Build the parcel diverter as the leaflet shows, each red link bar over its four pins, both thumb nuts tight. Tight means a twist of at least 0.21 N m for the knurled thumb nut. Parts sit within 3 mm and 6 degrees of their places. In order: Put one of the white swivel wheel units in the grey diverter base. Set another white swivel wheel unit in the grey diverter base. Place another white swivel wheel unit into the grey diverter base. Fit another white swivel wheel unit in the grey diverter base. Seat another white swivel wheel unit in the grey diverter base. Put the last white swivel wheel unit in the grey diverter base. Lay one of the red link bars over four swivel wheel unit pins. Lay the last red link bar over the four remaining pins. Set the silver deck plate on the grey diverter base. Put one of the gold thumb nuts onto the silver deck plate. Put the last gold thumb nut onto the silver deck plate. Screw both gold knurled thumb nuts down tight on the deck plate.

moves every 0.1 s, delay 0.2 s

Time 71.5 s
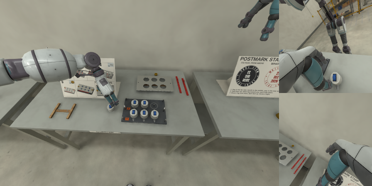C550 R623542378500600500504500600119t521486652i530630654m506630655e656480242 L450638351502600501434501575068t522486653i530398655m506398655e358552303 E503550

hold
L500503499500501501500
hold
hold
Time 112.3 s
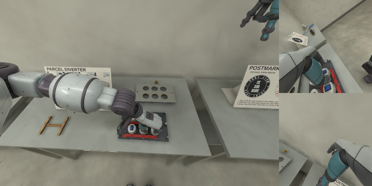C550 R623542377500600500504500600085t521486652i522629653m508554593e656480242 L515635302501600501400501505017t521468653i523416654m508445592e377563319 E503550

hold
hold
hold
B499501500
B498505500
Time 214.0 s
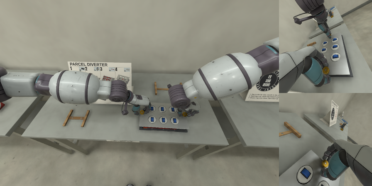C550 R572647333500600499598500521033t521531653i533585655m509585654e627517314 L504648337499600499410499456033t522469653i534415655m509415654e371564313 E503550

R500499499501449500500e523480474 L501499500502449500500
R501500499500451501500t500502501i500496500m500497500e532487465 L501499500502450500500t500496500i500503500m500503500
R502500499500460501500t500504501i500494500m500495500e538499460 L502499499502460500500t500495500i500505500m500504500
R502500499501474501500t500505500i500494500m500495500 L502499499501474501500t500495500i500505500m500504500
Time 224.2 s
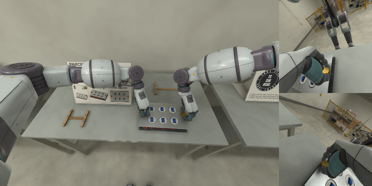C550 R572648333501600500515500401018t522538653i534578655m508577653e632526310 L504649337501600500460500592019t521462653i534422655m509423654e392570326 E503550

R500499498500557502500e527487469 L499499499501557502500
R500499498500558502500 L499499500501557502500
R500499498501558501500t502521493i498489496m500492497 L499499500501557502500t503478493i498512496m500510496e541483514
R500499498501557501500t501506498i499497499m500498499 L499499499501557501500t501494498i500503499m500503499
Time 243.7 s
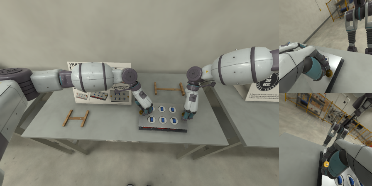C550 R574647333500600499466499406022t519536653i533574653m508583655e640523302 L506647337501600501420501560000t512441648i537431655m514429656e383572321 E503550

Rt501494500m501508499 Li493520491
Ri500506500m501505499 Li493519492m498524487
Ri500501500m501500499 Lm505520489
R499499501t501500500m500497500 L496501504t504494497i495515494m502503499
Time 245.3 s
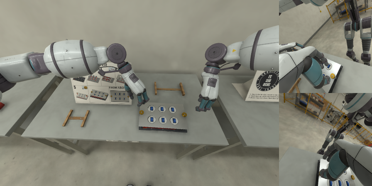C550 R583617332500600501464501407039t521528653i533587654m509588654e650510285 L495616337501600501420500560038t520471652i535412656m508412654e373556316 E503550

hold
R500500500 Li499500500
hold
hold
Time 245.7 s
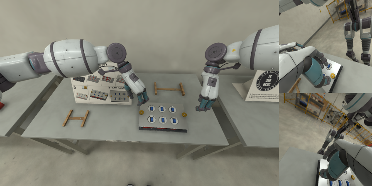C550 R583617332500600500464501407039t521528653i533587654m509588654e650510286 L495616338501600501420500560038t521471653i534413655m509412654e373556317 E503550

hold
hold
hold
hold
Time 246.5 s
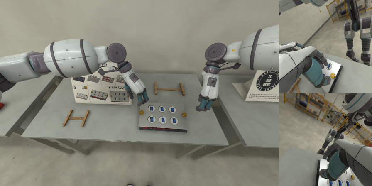C550 R583617332500600500464500407039t521528653i533587654m509588654e650510286 L495616338501600501420500560038t521471653i533413655m509412654e373556317 E503550

hold
hold
hold
hold
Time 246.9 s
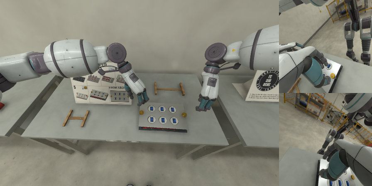C550 R583617332500600500464500407039t521528653i533587654m509588654e650510286 L495616338501600501420500560038t521471653i533413655m509412654e373556317 E503550

done
